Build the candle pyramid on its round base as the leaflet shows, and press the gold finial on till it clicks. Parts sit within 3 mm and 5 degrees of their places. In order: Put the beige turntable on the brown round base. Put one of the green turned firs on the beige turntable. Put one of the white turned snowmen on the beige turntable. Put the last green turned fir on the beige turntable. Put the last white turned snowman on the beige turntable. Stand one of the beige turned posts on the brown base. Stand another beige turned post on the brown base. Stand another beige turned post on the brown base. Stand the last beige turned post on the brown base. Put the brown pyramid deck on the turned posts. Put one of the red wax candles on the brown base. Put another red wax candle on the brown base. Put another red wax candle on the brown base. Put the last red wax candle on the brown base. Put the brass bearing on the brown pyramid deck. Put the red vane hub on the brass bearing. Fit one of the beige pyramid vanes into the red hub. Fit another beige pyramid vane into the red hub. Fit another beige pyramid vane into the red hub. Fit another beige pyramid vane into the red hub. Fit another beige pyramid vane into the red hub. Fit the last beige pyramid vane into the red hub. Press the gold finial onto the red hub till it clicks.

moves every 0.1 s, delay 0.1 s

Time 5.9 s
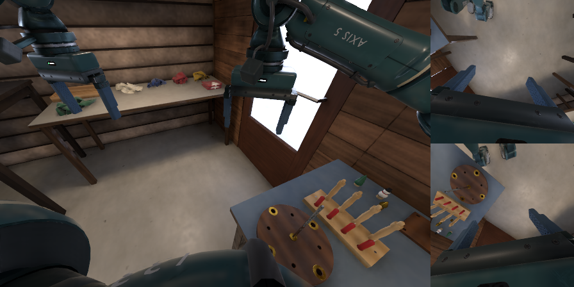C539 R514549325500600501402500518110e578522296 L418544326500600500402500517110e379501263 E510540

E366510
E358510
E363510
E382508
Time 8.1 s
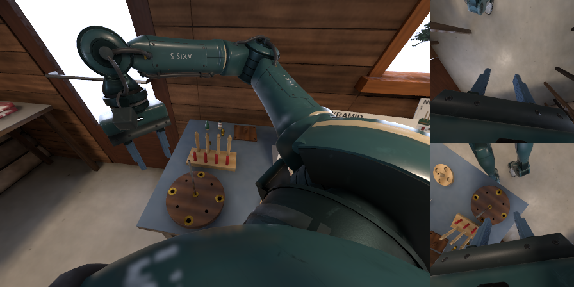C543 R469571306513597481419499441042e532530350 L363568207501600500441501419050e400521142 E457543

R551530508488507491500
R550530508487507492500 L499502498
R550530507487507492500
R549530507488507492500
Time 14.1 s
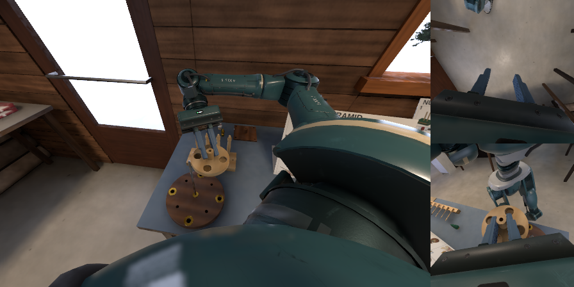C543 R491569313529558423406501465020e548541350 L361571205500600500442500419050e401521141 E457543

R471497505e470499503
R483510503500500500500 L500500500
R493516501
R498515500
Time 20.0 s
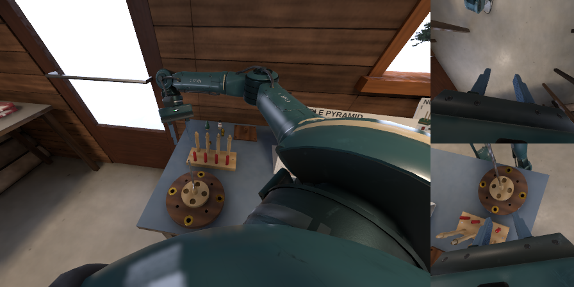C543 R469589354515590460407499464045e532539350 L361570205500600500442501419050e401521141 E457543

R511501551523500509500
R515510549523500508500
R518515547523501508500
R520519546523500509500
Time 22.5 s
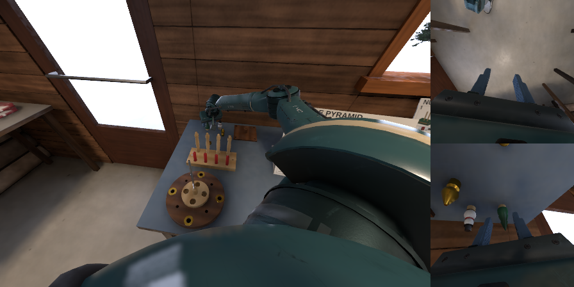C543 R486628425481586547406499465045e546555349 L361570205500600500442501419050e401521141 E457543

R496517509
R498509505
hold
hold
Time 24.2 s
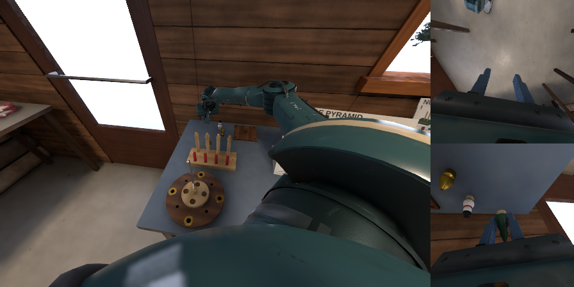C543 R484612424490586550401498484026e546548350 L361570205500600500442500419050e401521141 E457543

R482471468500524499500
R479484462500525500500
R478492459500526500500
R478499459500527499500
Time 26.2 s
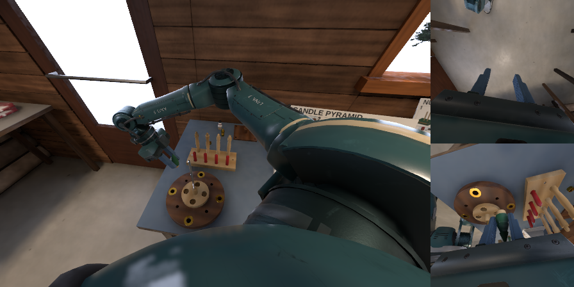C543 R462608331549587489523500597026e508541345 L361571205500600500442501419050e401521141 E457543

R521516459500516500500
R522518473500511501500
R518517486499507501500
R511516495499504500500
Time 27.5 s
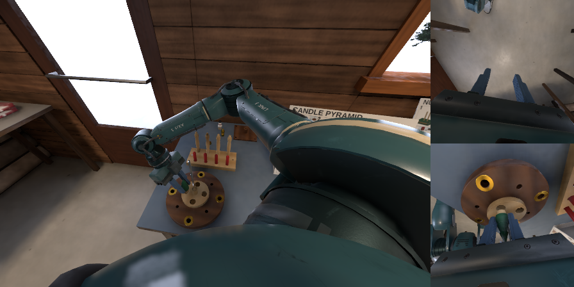C543 R472621318545587480541500591026e515548347 L361571205500600500442501419050e401521141 E457543

R500506501
R500504500
R500504500
R500505500
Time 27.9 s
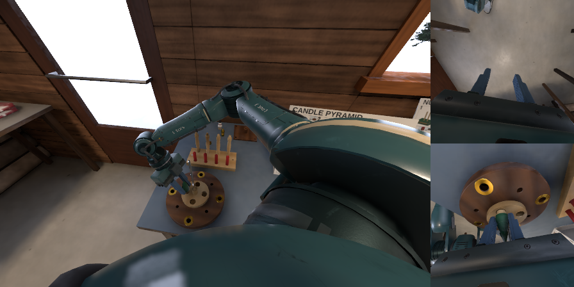C543 R472623318545587480541500591026e515550347 L361571205500600500442501419050e401521141 E457543

R500505500
R500505500
R500504500
hold
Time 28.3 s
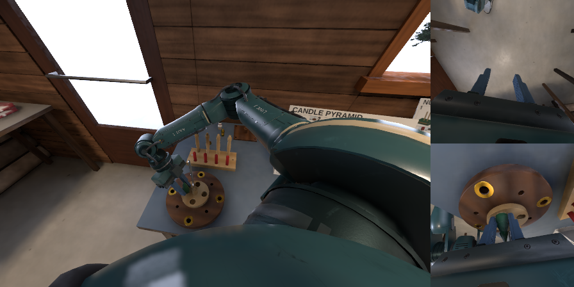C543 R471625318545587480541500591026e515551347 L361571205500600500442501419050e401521141 E457543

hold
R500501500500500500515
R500501500500500500509
hold
hold
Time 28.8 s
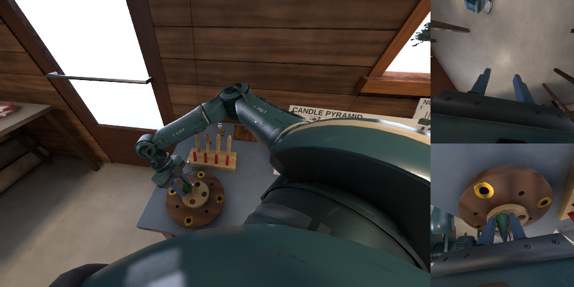C543 R471626318545587480541500591035e515551347 L361571205500600500442501419050e401521141 E457543

hold
hold
R495490502
R490481504
R486473506e492485499
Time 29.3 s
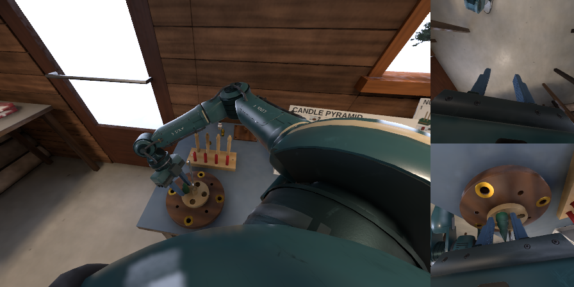C543 R470622319545587480541500591035e514549346 L361570205500600500442501419050e401521141 E457543

R485470507500500500509e492481499
R485468510500502500500e493483499 Le501497500
R488469513500505500500
R498472523500512500500
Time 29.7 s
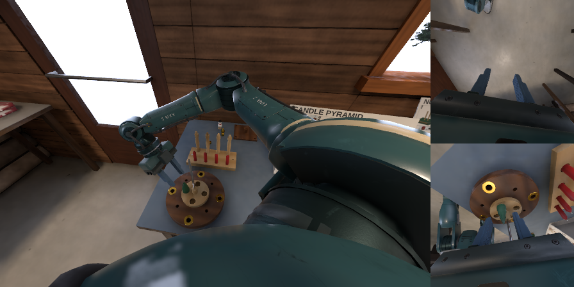C543 R464609323544587479544500590044e512542346 L361570205500600500442501419050e401520141 E457543

R510478532500518500500
R518484537499523499500
R520489536500527499500
R521492534500529499500
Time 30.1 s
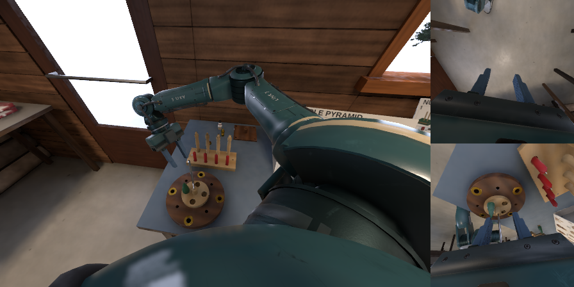C543 R470601337535587466570500571044e524539349 L361571205500600500442501419050e401521141 E457543

R520494532500530500500
R519495531500531500500
R518495531500532500500
R517495530500533499500
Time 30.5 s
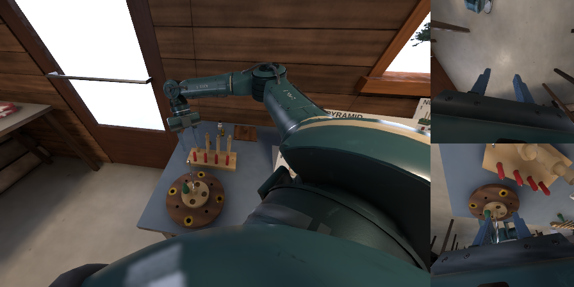C543 R478599351516587453594500533044e538539350 L361571205500600500442501419050e401521141 E457543

R517495530500534499500
R516495530500533500500
R516495531500534500500e527495496
R515496530500534500500e527496495
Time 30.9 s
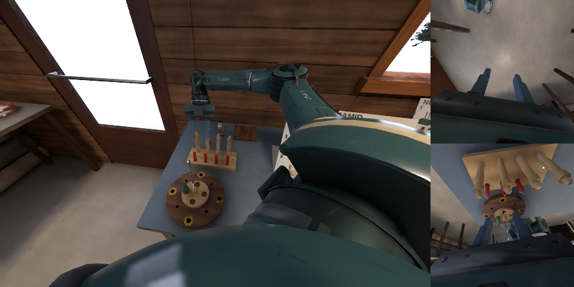C543 R485596364492586450599500483044e551539349 L361571205500600500442501419050e401521141 E457543

R514495530501534500500
R515496531500534499500
R516495531500534500500
R516496531500534500500
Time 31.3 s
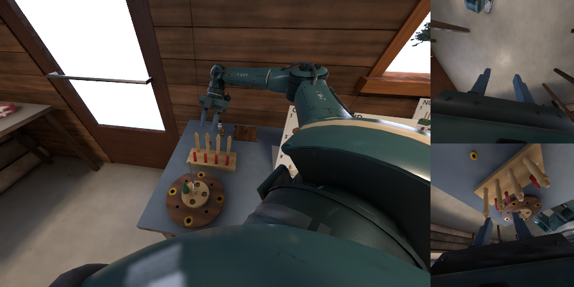C543 R491595377469586460578499437044e562539347 L361571205500600500442501419050e401521141 E457543

R516495532501534500500
R517495534501534500500
R518495534500534500500
R518495534500533500500
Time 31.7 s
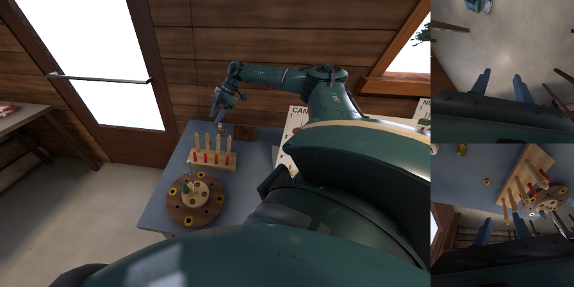C543 R498592391453586480538499408044e570539343 L361571205500600500442501419050e401521141 E457543

R519496535501533500500
R520498536501533500500
R521502537500532500500
R520509538500531500500
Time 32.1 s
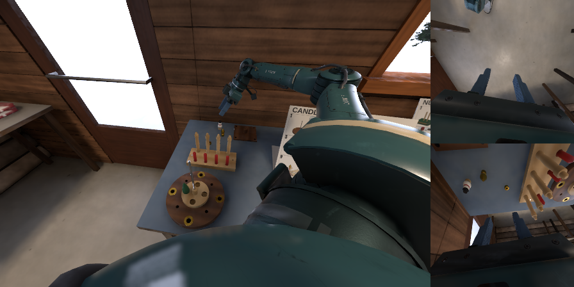C543 R506592406449586504491499400044e575539341 L361571205500600500442501419050e401521141 E457543

R518518536501530499500
R513529530501529499500
R509538524501526500500e492504504 Le500501500
R504543516501522500500
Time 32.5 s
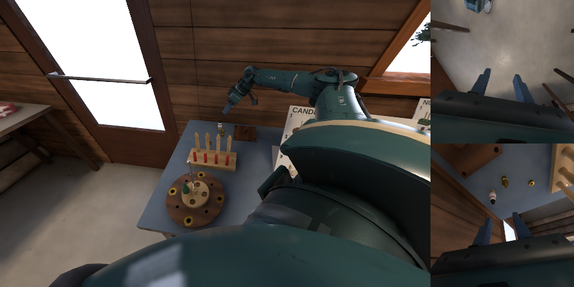C543 R512603420456586524451499413044e573541342 L361571205500600500442501419050e401521141 E457543

R499539510501517500500
R496532506500510500500
R495522505500504500500
R496512502
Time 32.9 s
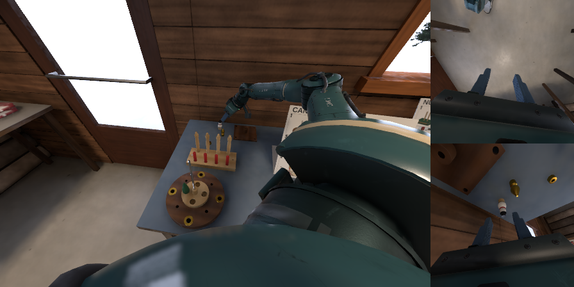C543 R511616423460586532437499423044e568544344 L361570205500600500442501419050e401521141 E457543

hold
hold
hold
R499504502
R497510504
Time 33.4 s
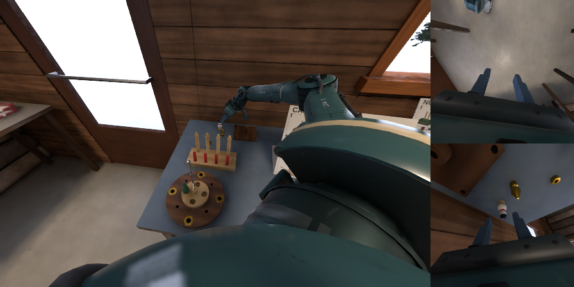C543 R511617424460586532437499423044e567544345 L361571205500600500442501419050e401521141 E457543

R494516506
R491519507
R490522508
R489524509
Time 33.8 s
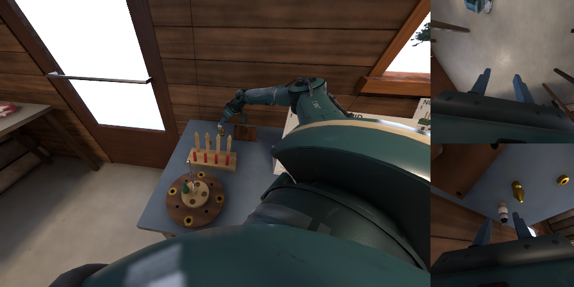C543 R508624426460586532437499423044e560549347 L361571205500600500442501419050e401521141 E457543

R490521508
R493515505
R497508503
hold
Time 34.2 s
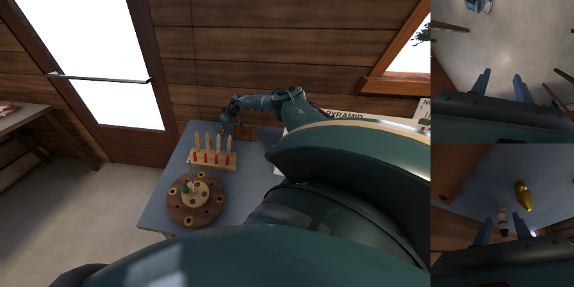C543 R504632429460586532437499423044e552555348 L361571205500600500442501419050e401521141 E457543

hold
R500500500500500499478
hold
R500500500500500500500
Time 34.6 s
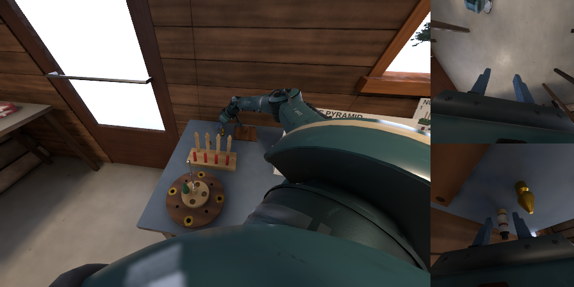C543 R504632429461586532437500423036e552555348 L361571205500600500442501419050e401521141 E457543

hold
hold
hold
R500500500500500500496
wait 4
R500492500500500500504
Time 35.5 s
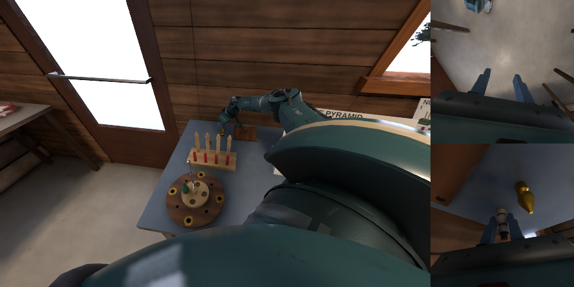C543 R504632429461586532437500423025e552555348 L361571205500600500442501419050e401521141 E457543

R499484498500499500500
R497473491500495500500
R493467481500491500500
R490464471500486500500
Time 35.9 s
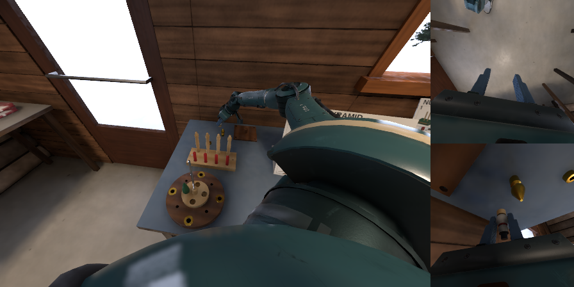C543 R503622425459586530442500419024e559548347 L361571205500600500442501419050e401521141 E457543

R487466462499482500500
R486468458499479500500
R485471458499476500500
R485473458499474500500
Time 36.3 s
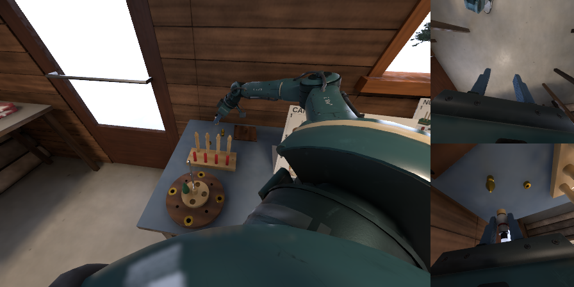C543 R498608409452586516468500405024e570542343 L361571205500600500442501419050e401521141 E457543

R486474458499473500500
R487474458499472500500
R488475459499472500500
R487475459499472500500
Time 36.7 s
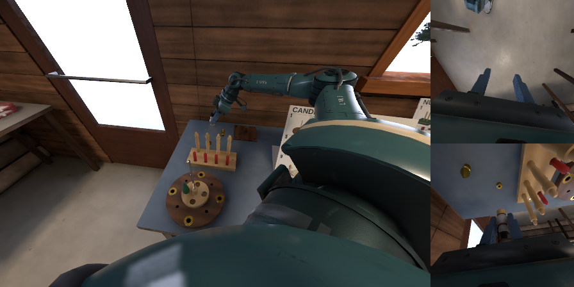C543 R492598391450587497507500400024e574540341 L361571205500600500442501419050e401521141 E457543

R488475459499471501500
R489476460500470501500e495492502
R489476461500470500500
R489476461499471500500
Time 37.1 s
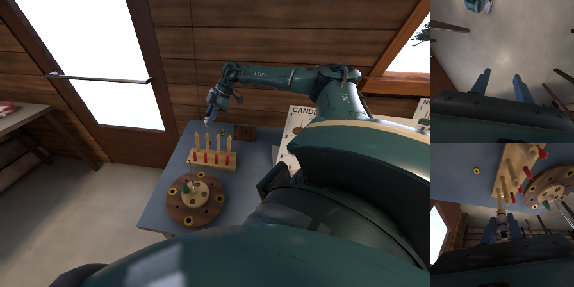C543 R488587374456587477548501412024e573537342 L361571205500600500442500419050e401521141 E457543

R490478460499471500500
R490483458499471500500
R490490457500472500500
R491502456500472500500
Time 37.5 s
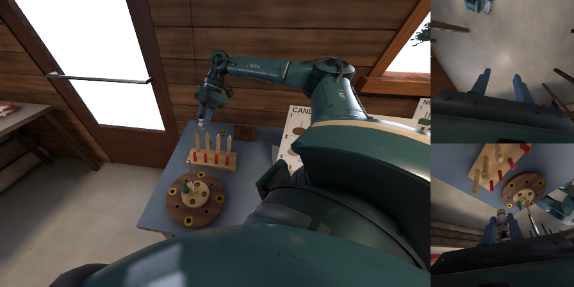C543 R484580356470587461580501440024e568535344 L361571205500600500442500419050e401521141 E457543

R493514458500473500500
R495526461499473500500
R497534466499475500500
R498541470500476500500e482506506
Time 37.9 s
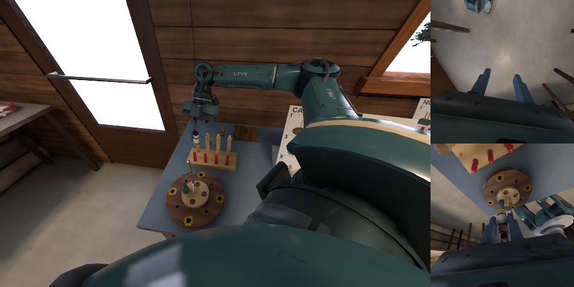C543 R481590340487587452597500475024e561537347 L361571205500600500442501419050e401521141 E457543

R499543473500478500500
R499544475500481500500
R499542476500485500500
R499535481500489500500
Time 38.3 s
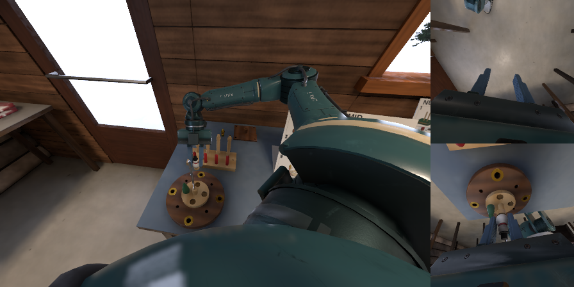C543 R481609328502587450600500503024e552542349 L361571205500600500442501419050e401521141 E457543

R499527486500493501500
R499520493
R500515498
R500509501
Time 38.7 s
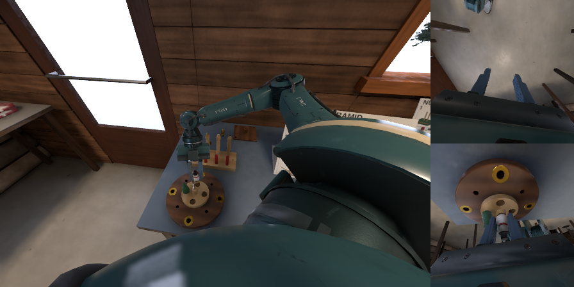C543 R480618325504587450600501510024e549546349 L361571205500600500442501419050e401521141 E457543

hold
R500500500
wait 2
R500502500
R500505500
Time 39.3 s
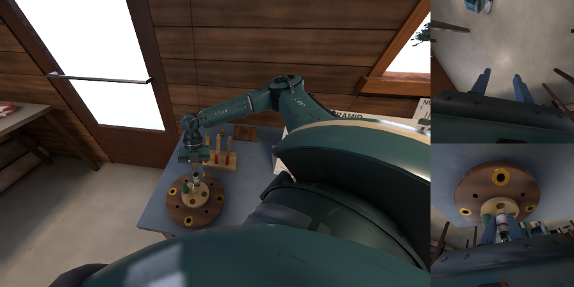C543 R481619325504587451600501510024e549546349 L361571205500600500442501419050e401521141 E457543

R501507500
R501506500501500500500
R501505500
R500504500
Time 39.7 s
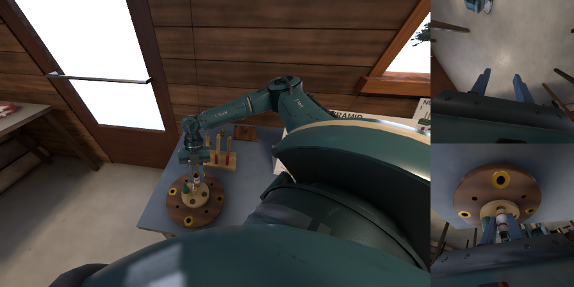C543 R481622325504587451600501509024e549547349 L361571205500600500442501419050e401521141 E457543

R500504500
R500504500
R500505500
R500506500
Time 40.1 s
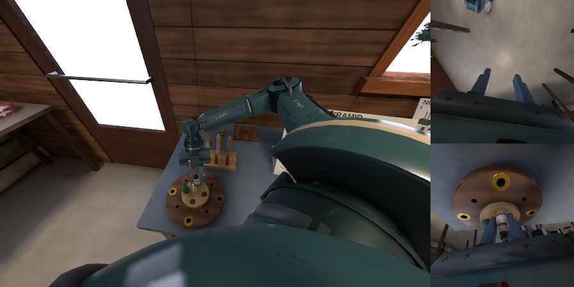C543 R481623325504587451600501509024e548548349 L361571205500600500442501419050e401521141 E457543

hold
hold
R500500500
hold
R500500500500500500514
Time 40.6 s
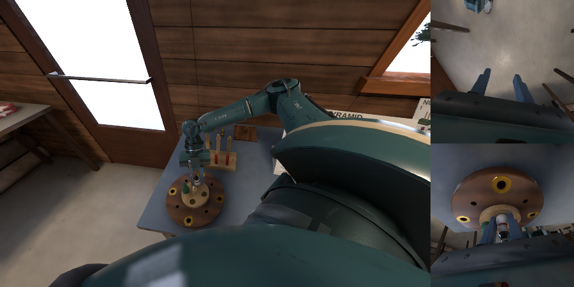C543 R481625325504587451600501509024e548548349 L361571205500600500442501419050e401521141 E457543

R500500500500500500510
hold
hold
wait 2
R499491505
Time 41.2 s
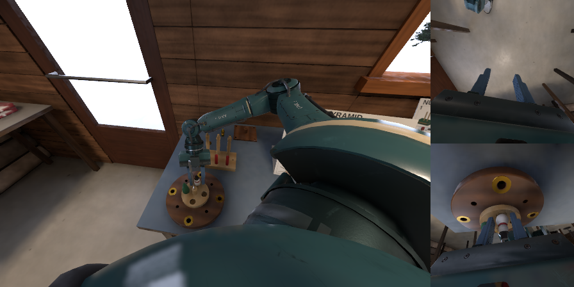C543 R481625325504587451600501509034e548548349 L361571205500600500442501419050e401521141 E457543

R499481510
R498474515
R499471516
R502469512
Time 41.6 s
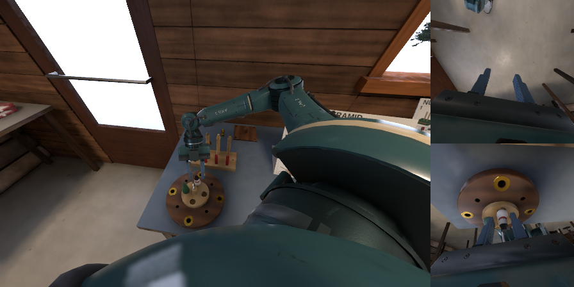C543 R480616329504587451600501509034e550545349 L361571205500600500442501419050e401521141 E457543

R504472504
R507478495e509489499
R508486491
R505493492
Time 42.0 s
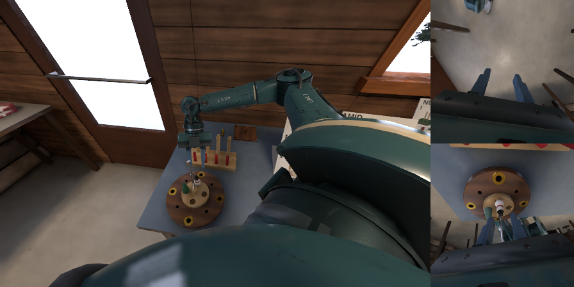C543 R483606330504587452600501510034e554541349 L361571205500600500442501419050e401521141 E457543

hold
hold
R500500500
B499499500
B495496497
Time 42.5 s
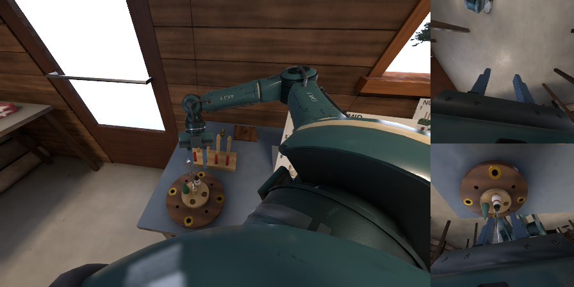C543 R483605329504587451600501510034e555540349 L361571205500600500442501419050e401521141 E457543

B487489491
B478481485
B470474480
B465470477
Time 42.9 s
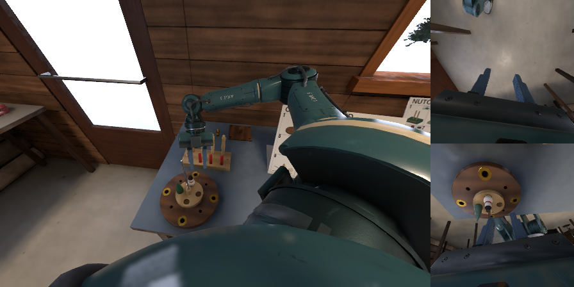C543 R484605329504587451600501510034e558540348 L361571205501600500442501419050e403521142 E457543

B464469476
B466470477
B470474480
B477479484
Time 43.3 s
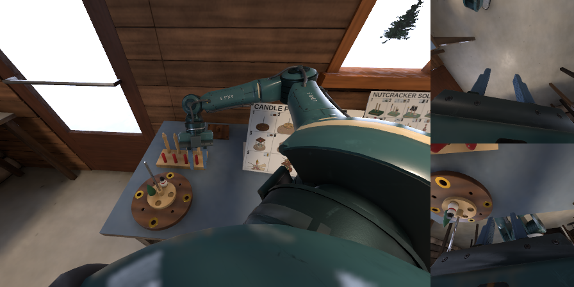C543 R483605329504587451600501510034e557540348 L361571205500600500442500419050e402521142 E457543

B485487490
L498501500500499500500 B493494495
B496495497
L499501500500500500500 B492490493
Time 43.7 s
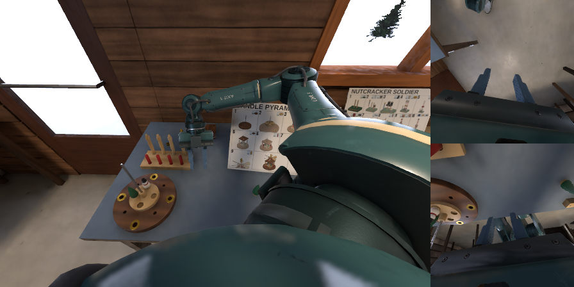C543 R483605329504587451600501509034e555540349 L361571205500600500442500418050e401520141 E457543

B484481487
B477474482
B472469479
B471468478
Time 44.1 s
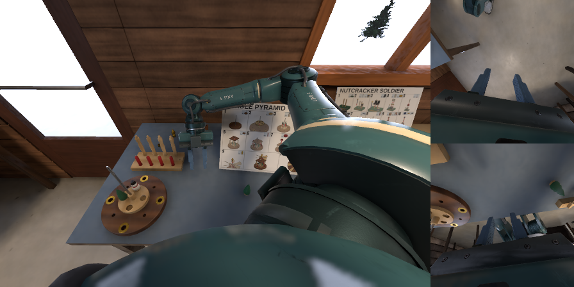C543 R484605329504587451600501510034e558540348 L361571205500600500442500419050e403521142 E457543

B471468478
B473470479
B477474482
B483480487
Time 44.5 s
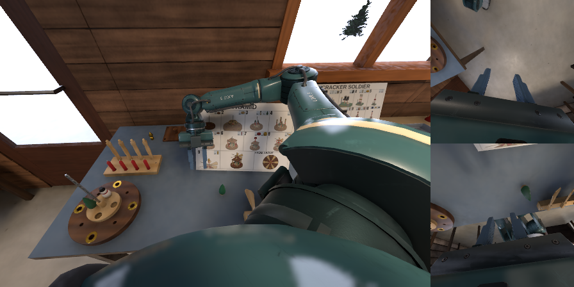C543 R483605329504587451600501510034e557540348 L361571205500600500442500419050e402521142 E457543

B490488492
hold
hold
B500500500
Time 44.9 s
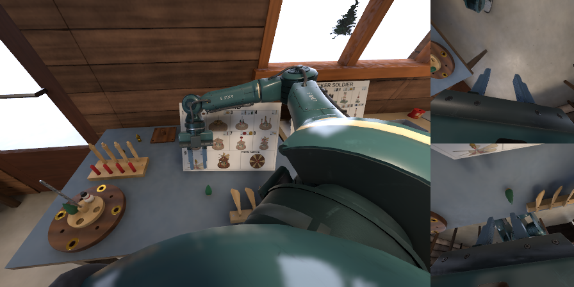C543 R483605329504587451600501509034e554540349 L361571205500600500442500419050e401521141 E457543

E510500
E535500
E565500
E587500
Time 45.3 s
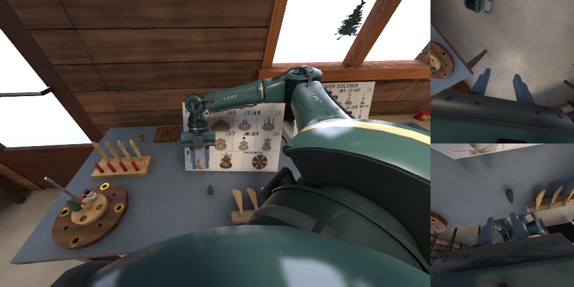C543 R491605330500587451600501502034e563540344 L360571216500600500436500423050e395521149 E461543

E589500
E568500
hold
hold
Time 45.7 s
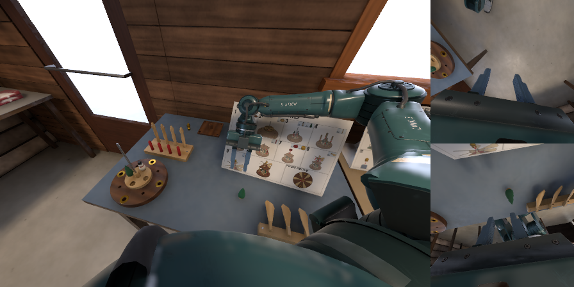C543 R524605327484587454595501469034e597540316 L363571263500600500414500449050e373521188 E481543

hold
hold
hold
hold
R501500500500501500510
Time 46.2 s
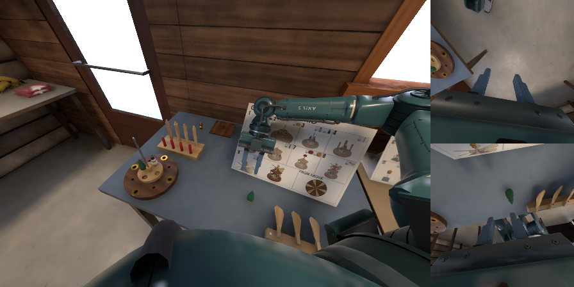C543 R528605326483587455594501465034e600540313 L364571268500600500412500452050e372521192 E483543

R506501498500505500500
R512503496500511500500
R518505494500520500500
R520506493500528500500
